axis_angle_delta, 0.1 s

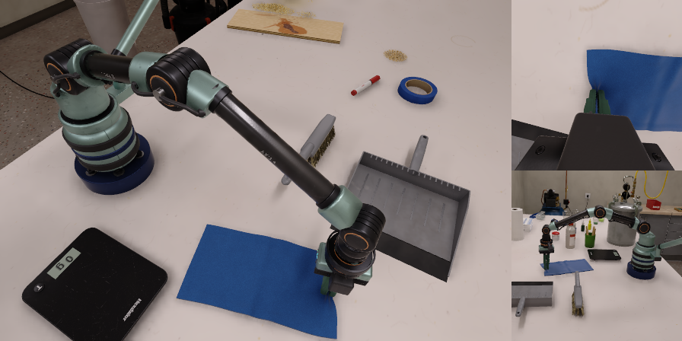R 573 -33 916, 1 0 -100, -97 -25 -1, 3. Camera 539 -267 1494, -30 56 -77, 87 49 1

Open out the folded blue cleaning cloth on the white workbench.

position: -0.1 0.0 -0.2; gripper: 0.1
